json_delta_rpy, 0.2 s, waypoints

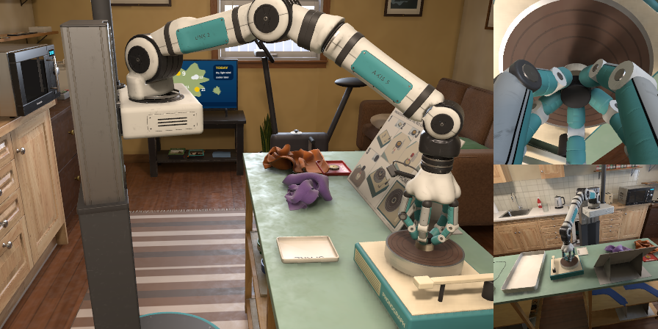R 559 -506 122, 0 0 -100, 86 -51 0, 24, tips 0 -19 147, 18 -6 147, 12 16 147, -12 17 147, -19 -6 147. Base. Camera -49 -1200 573, 27 90 -33, 96 -28 1

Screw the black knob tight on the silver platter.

{"arm": {"position": {"x": -0.1, "y": 0.1, "z": 0.1}, "rotation": {"roll": 0.3, "pitch": 0.4, "yaw": -15.0}, "grip": 0.04, "thumb": {"thumb_x": 0.0, "thumb_y": 19.0, "thumb_z": -13.0}, "index": {"index_x": -27.0, "index_y": 9.0, "index_z": -20.0}, "middle": {"middle_x": -17.0, "middle_y": -24.0, "middle_z": -21.0}, "ring": {"ring_x": 17.0, "ring_y": -24.0, "ring_z": -19.0}, "little": {"little_x": 28.0, "little_y": 8.0, "little_z": -20.0}}, "base": {"forward": 0.1, "left": 0.0, "turn_left": 0.0}}
